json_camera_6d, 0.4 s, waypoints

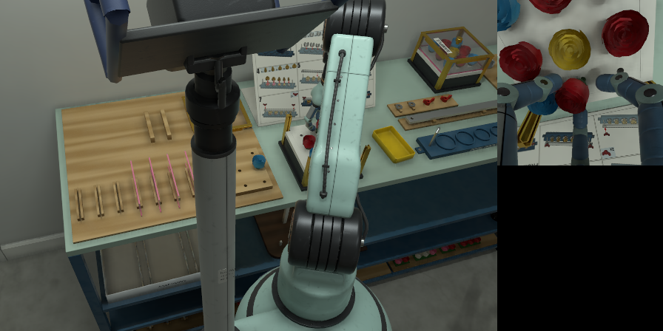R 209 -122 1349, -7 65 76, -88 -39 25, 42, tips 0 -30 146, 24 14 146, -24 14 146. Base. Camera 1030, 7 -65 -75
{"arm": {"position": [0.209, -0.122, 1.349], "rotation": [-0.463, 0.650, -0.603, -0.883, -0.395, 0.253], "gripper": 0.042, "thumb": [0.000, -0.030, 0.146], "index": [0.024, 0.014, 0.146], "middle": [-0.024, 0.014, 0.146]}, "base": [0.000, 0.000, 0.000]}

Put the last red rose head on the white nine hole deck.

{"arm": {"position": [0.209, -0.122, 1.349], "rotation": [-0.462, 0.650, -0.603, -0.884, -0.394, 0.253], "gripper": 0.034, "thumb": [0.000, -0.027, 0.146], "index": [0.021, 0.012, 0.145], "middle": [-0.021, 0.012, 0.145]}, "base": [0.000, 0.000, 0.000]}
